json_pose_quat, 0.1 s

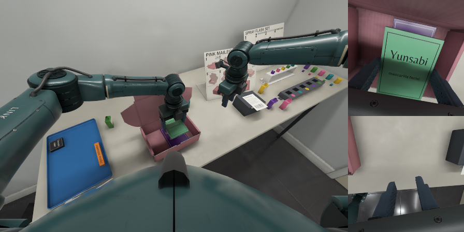R 521 -228 202, 9 -14 -99, 64 -75 16, 34. L 468 1 113, -1 0 -100, 47 -88 -1, 84. Base. Head 0 50. Camera 107 0 598, 64 0 -77, 0 -100 0
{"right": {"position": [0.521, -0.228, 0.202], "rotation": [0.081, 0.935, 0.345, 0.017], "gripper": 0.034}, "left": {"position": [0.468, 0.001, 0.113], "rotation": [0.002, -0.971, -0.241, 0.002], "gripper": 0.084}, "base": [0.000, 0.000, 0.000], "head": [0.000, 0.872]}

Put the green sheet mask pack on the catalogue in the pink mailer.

{"left": {"position": [0.472, -0.003, 0.113], "rotation": [0.001, -0.969, -0.248, 0.001], "gripper": 0.074}, "head": [0.002, 0.872]}
